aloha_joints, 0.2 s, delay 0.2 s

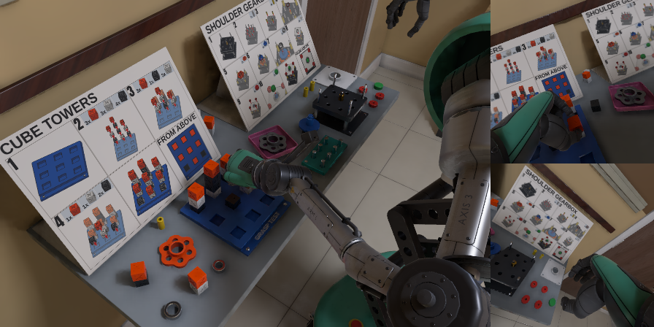R joints 92 74 -89 137 -126 65 -121, 431 -172 1034, 10 2 -100, 97 22 10, 40, tips 15 19 124, 21 74 125, 4 74 125, -12 75 122, -27 77 109. L joints -55 50 28 128 27 -26 55, 360 371 858, 30 -26 -92, -92 -32 -21, 11, tips 15 -28 124, 15 -63 125, 7 -45 63, -10 -43 56, -22 -42 51. Torso joints 301. Camera -134 738 1519, 57 -41 -71, -58 -82 1
[-0.954, 0.872, 0.485, 2.231, 0.464, -0.456, 0.956, 0.12, 0.015, -0.028, 0.124, 0.015, -0.063, 0.125, 0.007, -0.045, 0.063, -0.010, -0.043, 0.056, -0.022, -0.042, 0.051, 1.602, 1.284, -1.549, 2.389, -2.206, 1.127, -2.120, 0.42, 0.015, 0.019, 0.124, 0.021, 0.074, 0.125, 0.004, 0.074, 0.125, -0.012, 0.075, 0.122, -0.027, 0.077, 0.109, 0.301]

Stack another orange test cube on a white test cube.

[-0.938, 0.909, 0.489, 2.211, 0.549, -0.503, 0.923, 0.00, 0.016, -0.042, 0.121, 0.017, -0.049, 0.121, 0.007, -0.045, 0.062, -0.010, -0.043, 0.056, -0.022, -0.042, 0.051, 1.606, 1.285, -1.546, 2.390, -2.201, 1.129, -2.122, 0.42, 0.015, 0.019, 0.124, 0.021, 0.075, 0.125, 0.004, 0.074, 0.125, -0.012, 0.075, 0.122, -0.027, 0.077, 0.109, 0.300]
